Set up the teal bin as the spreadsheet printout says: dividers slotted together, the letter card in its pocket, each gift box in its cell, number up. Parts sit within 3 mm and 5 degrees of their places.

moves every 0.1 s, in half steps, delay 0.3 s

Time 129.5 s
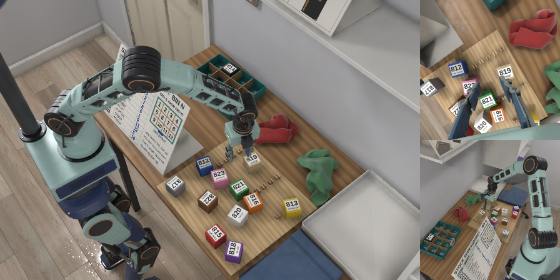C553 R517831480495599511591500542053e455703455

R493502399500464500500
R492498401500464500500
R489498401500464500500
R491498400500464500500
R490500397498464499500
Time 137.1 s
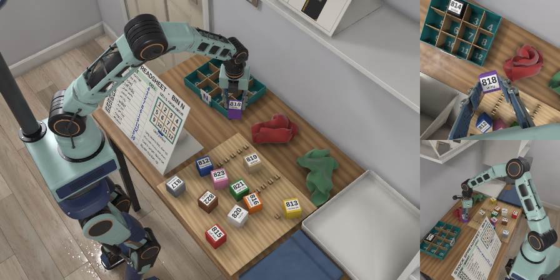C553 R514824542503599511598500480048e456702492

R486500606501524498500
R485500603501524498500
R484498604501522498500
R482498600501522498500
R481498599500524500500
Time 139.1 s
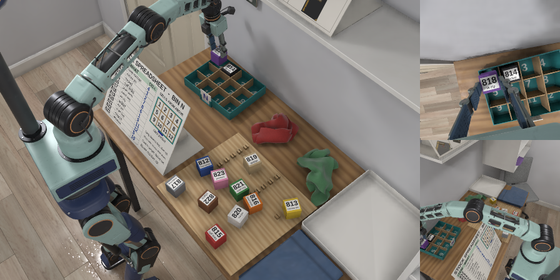C553 R500836620509599508568500427048e447739546

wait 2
R500504500
R502508501
R503512500
R501512498
R501510498
R503508500
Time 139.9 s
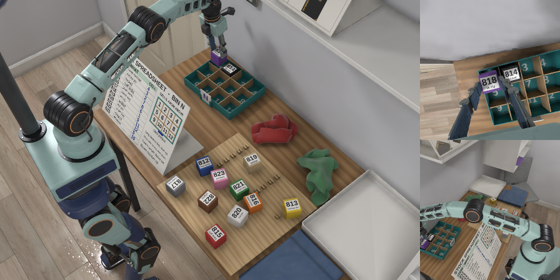C553 R500837620509599508568500427048e447741546

R503510500
R501510498500502500500
R500512497
R498512499
R499512502
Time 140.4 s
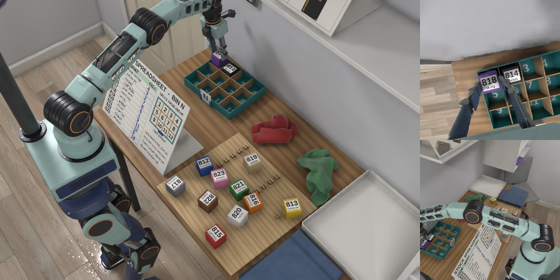C553 R501840620509599508568500427048e448742546

R500510500
R500510500
R500510500
R500510500
R500510500
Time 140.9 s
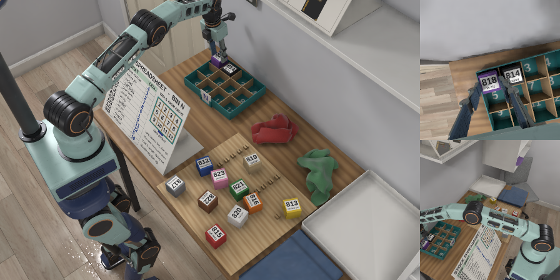C553 R501843620509599508567500426048e448744547

R500510500
R502510501
R500512500
R500512500
R500510500
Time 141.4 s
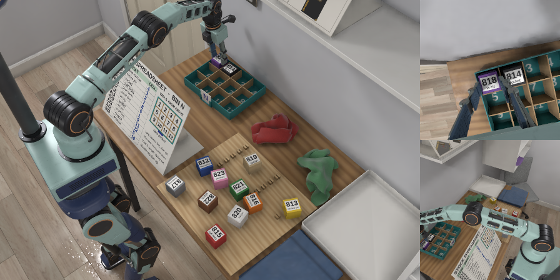C553 R501846620509599508567500426048e448746547

R500500500
hold
hold
hold
hold
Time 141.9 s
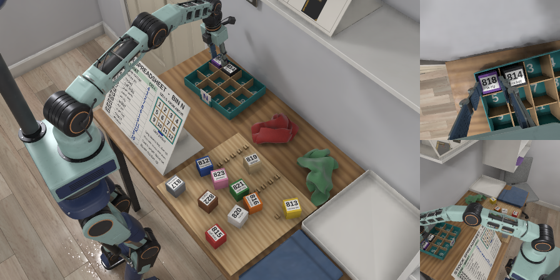C553 R501847620509599508567500426048e448746547

hold
R500500500500500500514
R500500500500500500505
hold
hold
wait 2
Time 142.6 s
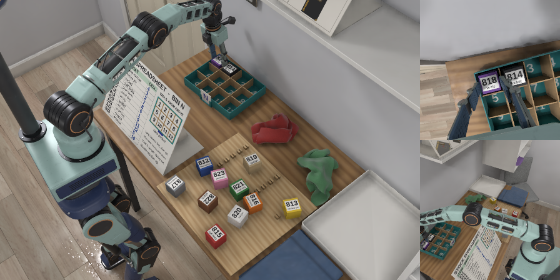C553 R501847620509599508567500426053e448746547

R500490500
R501476498
R501458498
R503448495
R509444477500496500500
R514450453499492502500
R524470426499488502500
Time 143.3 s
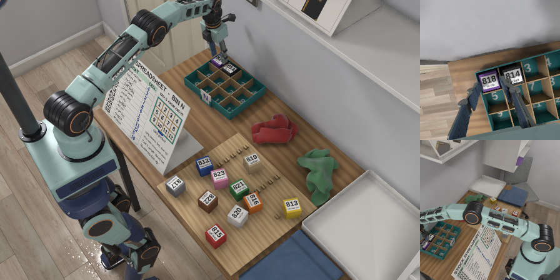C553 R501841620509599508567500426053e448741546

R531492409500484500500
R534500401500484500500
R533498403499484502500
R532496407499484502500
R531498409499484502500
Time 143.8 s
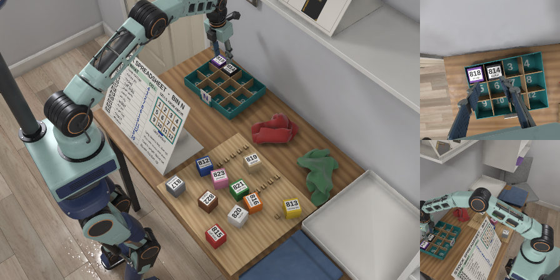C553 R507832602509599509575500433053e452724532

R532498404498484499500
R530498406500484500500
R532498407499486502500
R533502406499486502500
R530502406500484500500
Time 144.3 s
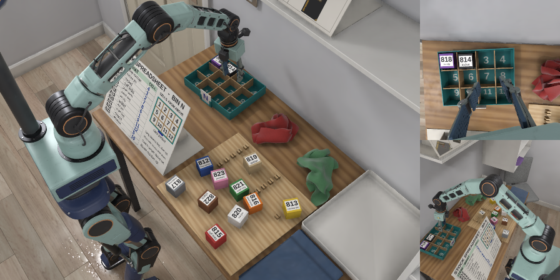C553 R516832576507599510584499446053e458715515

R530500403500484500500
R533498403499484502500
R534498401499484502500
R531498402500484500500
R529498405500486500500
